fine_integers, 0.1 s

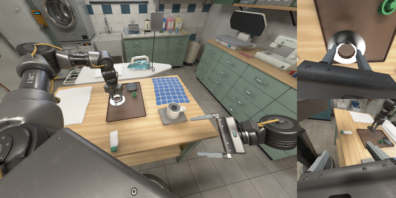R 345 -56 261, -26 85 -46, 78 46 42, 110. L 472 466 104, 0 0 -100, 36 -93 0, 56. Base. Camera 122 37 622, 62 31 -72, 45 -90 0
34472,-5557,26147,-8546,-20592,-10528,11000,47190,46575,10392,30871,5763,-55,5565,0,0,0

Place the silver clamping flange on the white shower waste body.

34492,-5597,26130,-8544,-20586,-10532,11000,47408,46058,10537,30809,6103,-56,4399,0,0,-4
